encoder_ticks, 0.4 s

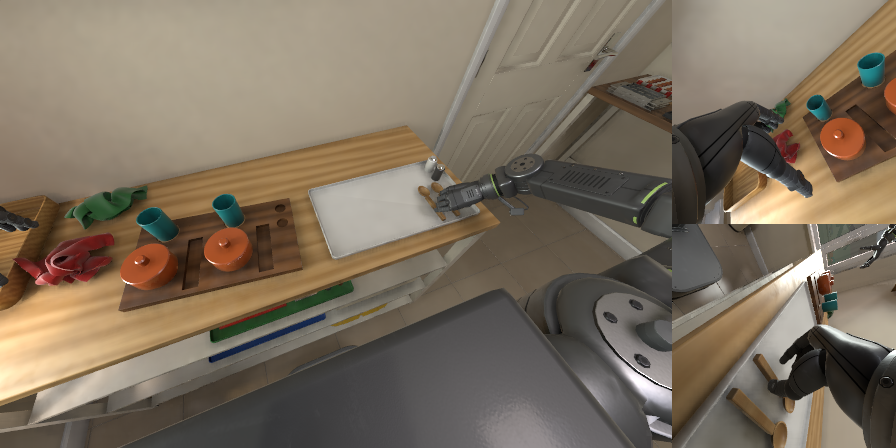R joints 87 95 -115 93 142 -50 -132, 400 -459 895, 47 -1 -88, 1 100 0, 15, tips 12 20 104, 13 59 105, 5 36 62, -8 34 55, -18 32 50. L joints 3 82 19 126 76 -82 33, 432 369 1111, 0 0 -100, -100 0 0, 81, tips 13 10 103, 18 -89 104, 3 -90 105, -11 -90 102, -24 -88 86. Torso joints 745. Base. Head -20 55. Camera 120 -25 1404, 54 -20 -82, -34 -94 0
3039,3129,743,3106,3662,1484,546,15,12,20,104,13,59,105,5,36,62,-8,34,55,-18,32,50,2085,2978,2263,3477,2907,1116,2424,81,13,10,103,18,-89,104,3,-90,105,-11,-90,102,-24,-88,86,745,0,0,2048,1820,2675

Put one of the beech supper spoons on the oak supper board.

3028,3112,727,3094,3686,1503,519,16,12,20,105,12,59,105,5,36,62,-8,34,55,-18,33,50,2085,2978,2263,3477,2907,1116,2424,81,13,10,103,18,-89,104,3,-90,105,-11,-90,102,-24,-88,86,745,0,0,2048,1822,2675
